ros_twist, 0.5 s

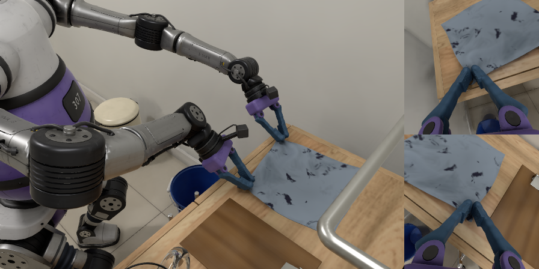R 615 -233 828, 65 -23 -72, -34 -94 0, 0. L 729 -71 829, 46 -58 -67, -78 -62 0, 1. Camera 519 -758 1429, -1 76 -65, 100 -2 -4

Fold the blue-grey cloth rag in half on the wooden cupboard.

right_twist: {linear: {x: -0.077, y: 0.070, z: 0.171}, angular: {x: 0.00, y: 0.00, z: -0.16}}
right_gripper: {position: 0.000}
left_twist: {linear: {x: -0.055, y: 0.043, z: 0.172}, angular: {x: 0.00, y: -0.01, z: -0.16}}
left_gripper: {position: 0.000}
